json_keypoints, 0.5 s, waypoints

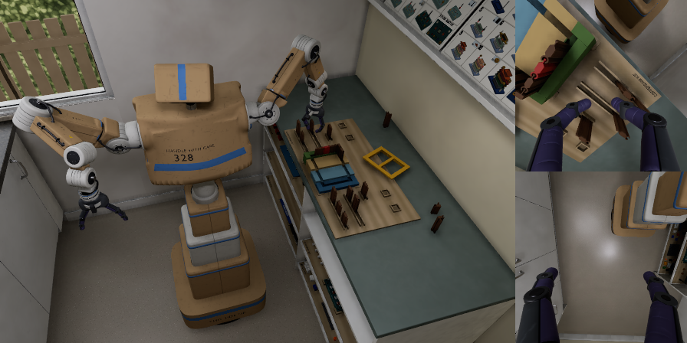R 254 -381 269, 0 0 -100, 0 100 0, 126, tips 0 -74 146, 0 74 147. L -165 579 136, 0 0 -100, -72 -70 0, 29, tips 0 23 145, 0 -23 146. Base. Camera 1193 -68 1390, -67 18 -72, 27 96 -1
{"right": {"points": [254.2, -381.0, 388.9, 254.0, -454.0, 268.8, 254.1, -307.9, 268.9], "thumb": [0.0, -74.4, 146.1], "index": [0.0, 73.6, 146.7]}, "left": {"points": [-164.3, 579.4, 256.1, -182.5, 561.9, 136.2, -147.0, 596.3, 136.0], "thumb": [0.0, 23.4, 145.5], "index": [0.0, -22.6, 146.3]}, "base": [0.0, 0.0, 0.000]}

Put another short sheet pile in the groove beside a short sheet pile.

{"right": {"points": [254.0, -381.1, 388.8, 253.8, -454.1, 268.7, 253.9, -308.0, 268.9]}, "left": {"points": [-196.9, 557.8, 255.3, -203.0, 533.5, 135.3, -190.9, 581.5, 135.2], "thumb": [0.0, 22.7, 145.4], "index": [0.0, -22.0, 146.3]}, "base": [0.1, 0.0, 0.000]}
